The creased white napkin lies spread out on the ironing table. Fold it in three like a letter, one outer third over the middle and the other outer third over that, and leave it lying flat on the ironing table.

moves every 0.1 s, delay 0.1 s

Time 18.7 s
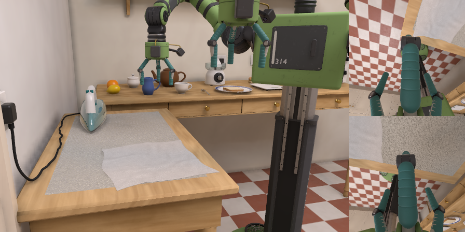C515 R485536494500600500414500551102e514448549 L535513404500600500414500551102e602474401

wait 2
R501502501
R501506504499500499500e498508507
R503511506498501497500e495516513
R504517508498500496500e492525518
R507522507498500495500e489531520
R510527505497498495500e487538519
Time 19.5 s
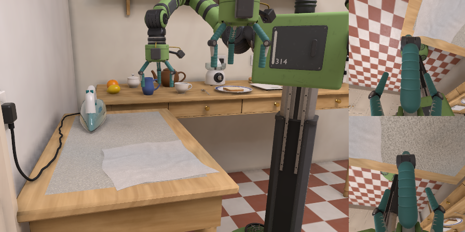C515 R486539496502600499414503552102e513452553 L535513404500600500414500551102e602474401

R513531501497497494500e485543519
R516535496497494494500e482549515
R519537490497492494500e480553510
R522537484497489495500e478555503
R523536478498487496500e476555496
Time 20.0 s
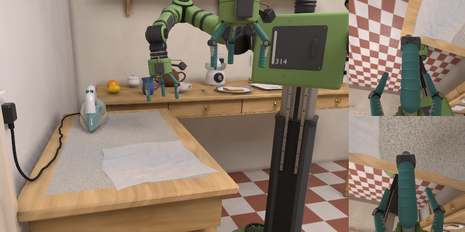C515 R491552496511599495412512547102e507470560 L535513404500600500414500551102e602474401

R524532472498484498500e475551488
R523528469499482501500e474547479
R521523466499481503500e474539473
R518518466499481505500e475532469
R515513468499481507500e478525465
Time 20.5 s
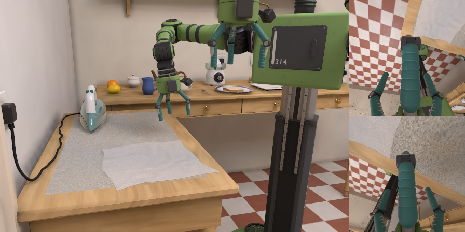C515 R501566485515599495405515526102e497491555 L535513404500600500414500551102e602474401

R511509471499482508500
R508506474499484509500
R505503477500486509500e487508471 Le500501500
R504501481500489508500
R501499485500491507500
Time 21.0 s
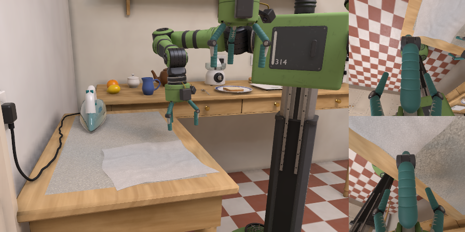C515 R505570473505600497400505501102e489499542 L535513404500600500414500551102e602474401

R500500490500493505500
R500500496
hold
hold
R500505499499500500460
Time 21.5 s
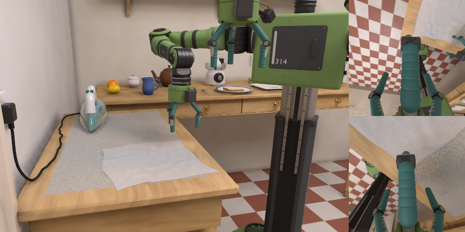C515 R506570469499600497400499492102e487499536 L535513404500600500414500551102e602474401

R500511499499500501460
R500515500500500501460
R500513500500500500460
R500509500500501500473
hold
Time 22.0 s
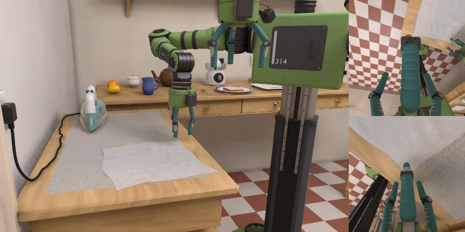C515 R506574469498600497400498492047e486500536 L535513404500600500414500551102e602474401

hold
hold
R500500500
R499502500
R498504500500499499500
R497506501
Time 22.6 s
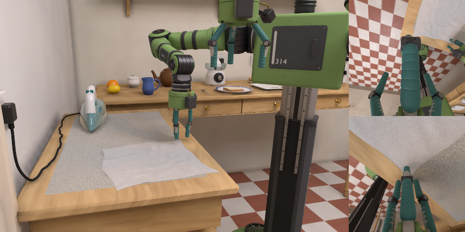C515 R505575469498600497400498493036e486501535 L535513404500600500414500551102e602474401

R498507501
R499507501
R499508500
R500507499
R500508499
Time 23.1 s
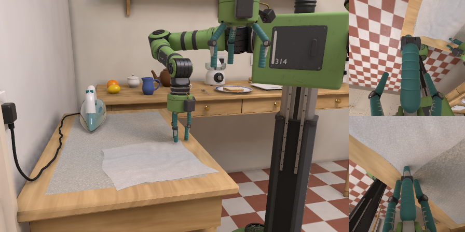C515 R505578469499600497400499492036e486501535 L535513404500600500414500551102e602474401

R500507500
R500500500
hold
hold
hold
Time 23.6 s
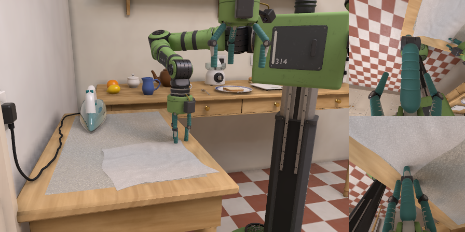C515 R505578469499600497400499492036e486501535 L535513404500600500414500551102e602474401

hold
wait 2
R500501500
R500502500500500500493
R499502499
R499502497500500500487
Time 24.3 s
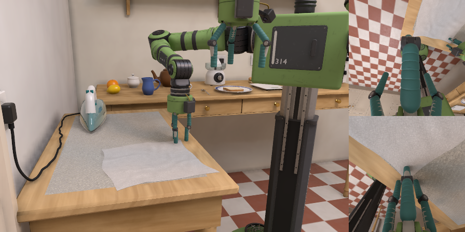C515 R505578469499600497400498492034e486501535 L535513404500600500414500551102e602474401

R499502495
R499502494499500500492
R498502494499500500500
R498501496500500500494
R497502496
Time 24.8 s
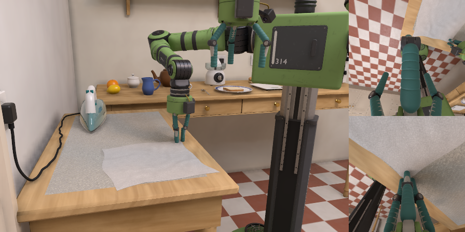C515 R504579468499600497400498492014e486502534 L535513404500600500414500551102e602474401

R498502496500500500495
R498502496
R498502498
R498502498
hold
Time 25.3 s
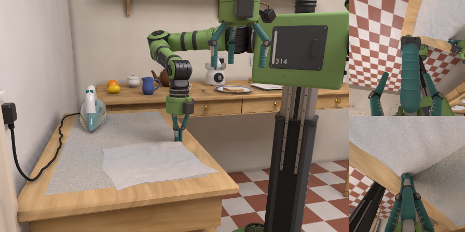C515 R504579467499600497400498492002e485502533 L535513404500600500414500551102e602474401

hold
hold
R496496494504498500500 L501500498
R493490489509497501500 L504500497e506496497
R489485483514493503500 L509500494e511492494
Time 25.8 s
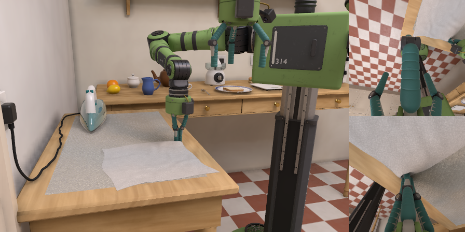C515 R503578466499600498400498491002e485502532 L535513404500600500414500551102e602474401

R487483479516490504500 L514501491e516493490
R485484475517487505500 L520500488
R484486471516485504500 L525500485
R486490465516483503500 L529500483
R488493461516483502500 L533501481
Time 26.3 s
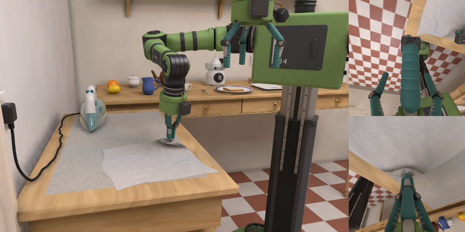C515 R497572456492598520403498475002e482502513 L542513400500600500414500551102e609472397

R496496458516483501500 L536500479
R505497459516483501500 L538500478
R516498464515482499500 L539499477e538500485
R523499470514481498500e522498444 L539500478e539493489
R529502478512481496500e521494453 L538500478e539493491
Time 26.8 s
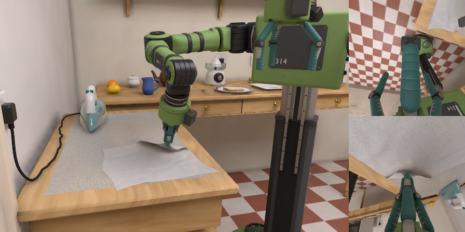C515 R498570440485591539413507451002e487504485 L557513390499600500414499551102e623473389

R532504485511481495500e520491460 L536500480e536497492
R533507492509483494500e517492470 L533500481e532501493
R532509498507484493500e514498478 L530500483
R528510502506486493500e511503484 L525500485
R524511504505488494500 L521500488
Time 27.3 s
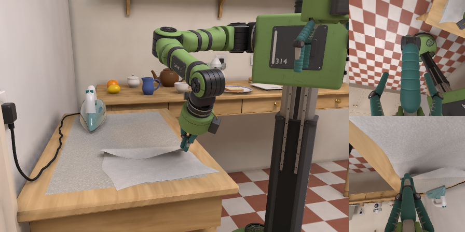C515 R511573435480586547429521433002e495501469 L571513382499600500414499551102e638472385

R520511505504491495500 L515500491
R517509505502494496500 L510500494
R512506504501496497500
L502500499
hold
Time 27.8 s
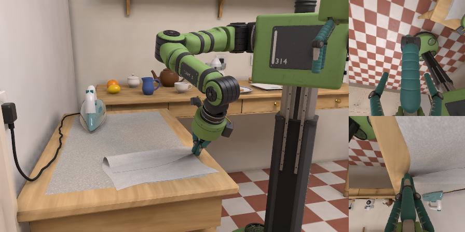C515 R518576436480585549439528426002e497504466 L576513379500600500414500551102e644473384

hold
hold
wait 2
R500498501499500500518
R500496501496500499500
R501495498492500497500
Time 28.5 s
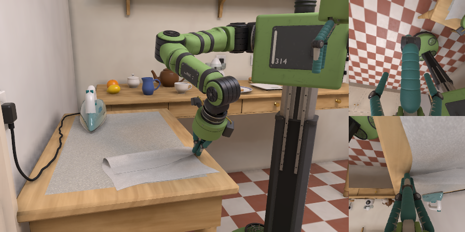C515 R518576437480585548439528426008e497504466 L576513379500600500414500551102e644473384

R503496494487500495500
R505498488484500494500
R507497484483500493508
R507491482487500495500
R507485482492503497508
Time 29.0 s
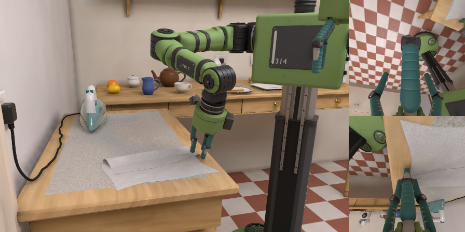C515 R520575433487594531441518422028e493503472 L576513379500600500414500551102e644473384

R507484485495516501500
R506487488495532503500e501492497
R506490489494544505500
R505491488494549506500
R506491486494550506500
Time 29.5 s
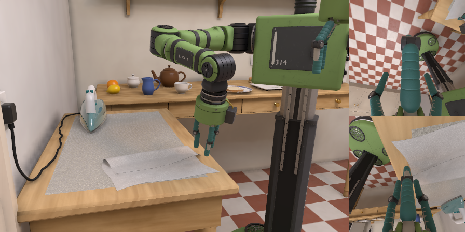C515 R523569427494597525416509446036e493500472 L576513379500600500414500551102e644473384

R507493484494550506500
R508496482493550506500
R507499482493550507500
R507502482493550507500e502499497
R506505483493550506500e502500497
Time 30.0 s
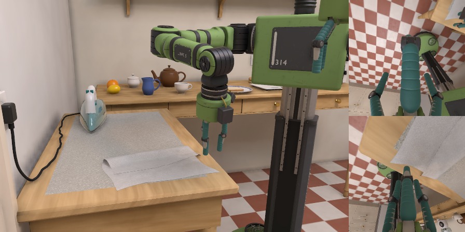C515 R525567420500598518401498514036e493500471 L576513379500600500414500551102e644473384

R506509485493550506500e502501497
R505512486493550506500
R504515488493550506500
R503516490493551506500
R502514493493551506500
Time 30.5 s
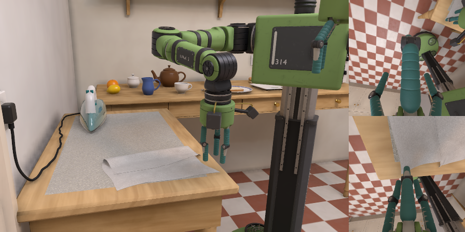C515 R527571414501600508436494576036e494501470 L576513379500600500414500551102e644473384

R501511496493548506500
R500506498495534504500
hold
hold
hold
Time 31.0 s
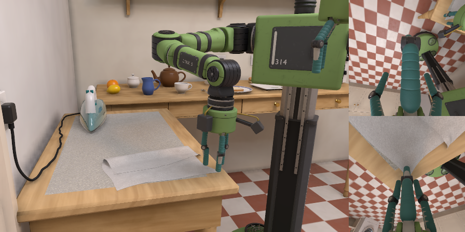C515 R528575412497600501482498598036e494504470 L576513379500600500414500551102e644473384

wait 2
R501502501
R502505501500501500500
R503507502
R502507501
R501507501
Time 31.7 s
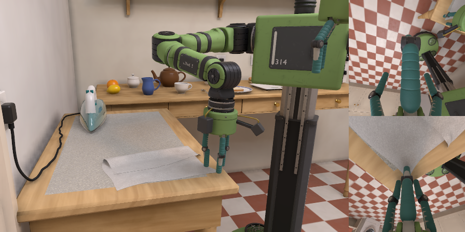C515 R528576413497600501483498599036e494504470 L576513379500600500414500551102e644473384

R500507500
R500507500e501501499
R500507500e501501499
R500507500e501501499
R500500500e500501500
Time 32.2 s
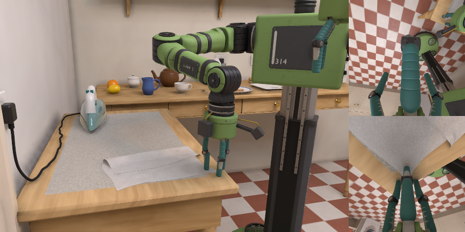C515 R528579413497600501483498599036e495505470 L576513379500600500414500551102e644473384

hold
hold
hold
hold
hold
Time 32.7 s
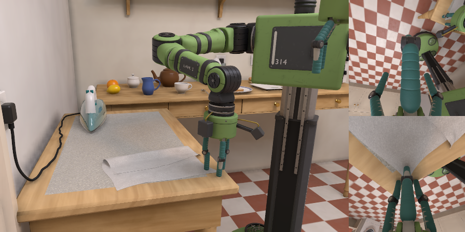C515 R528579413497600501483498599036e494505470 L576513379500600500414500551102e644473384

hold
R500502500
R499503500500500500493
R498503501
R496503501500500500487
R495503501
R494502501500500501492
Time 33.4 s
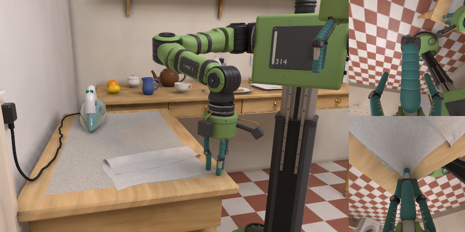C515 R528579413497600501483498599022e494506470 L577513379500600500414500551102e644473384

R493502502
R494502502500500500493
R494503502
R495503502
R495503502
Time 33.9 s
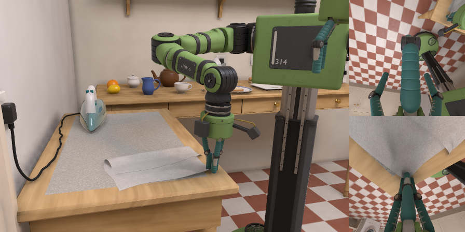C515 R526579414497600501484498599007e494506472 L576513379500600500414500551102e644473384

R495503502
hold
hold
hold
R487495506499500499500
